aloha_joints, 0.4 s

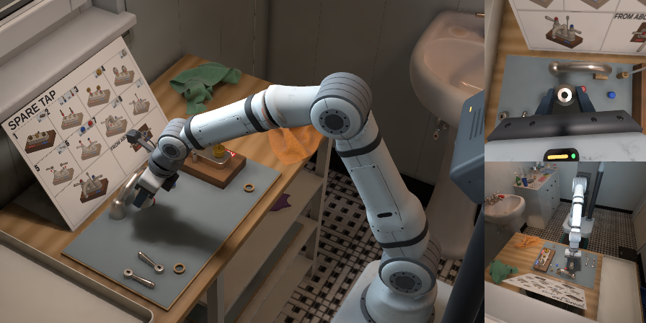R joints -13 22 102 -1 29 2, 659 134 83, 43 9 -90, 19 -98 -1, 42. Torso joints 296. Base. Camera -123 968 1215, 39 -63 -67, -84 -54 1
[-0.223, 0.393, 1.776, -0.013, 0.513, 0.043, 0.38, 0.296, 0.000, 0.000, 0.000]

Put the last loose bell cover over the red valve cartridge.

[-0.113, 0.260, 1.777, -0.020, 0.648, 0.059, 0.28, 0.296, 0.000, 0.000, 0.000]
